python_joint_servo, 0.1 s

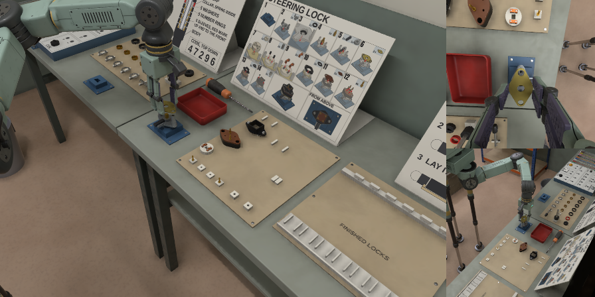R joints -55 100 77 112 75 98 33, 664 -23 96, -1 -1 -100, -100 6 1, 42. Torso joints 600. Base. Camera 154 -678 682, 55 49 -68, 66 -75 0
arm.servo_j([-0.956, 1.745, 1.345, 1.961, 1.309, 1.707, 0.584])
arm.gripper.move(0.042)
torso.move(0.600)
base.move(0.000, 0.000, 0.000)

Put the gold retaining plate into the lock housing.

arm.servo_j([-0.961, 1.734, 1.364, 1.975, 1.331, 1.693, 0.584])
arm.gripper.move(0.034)
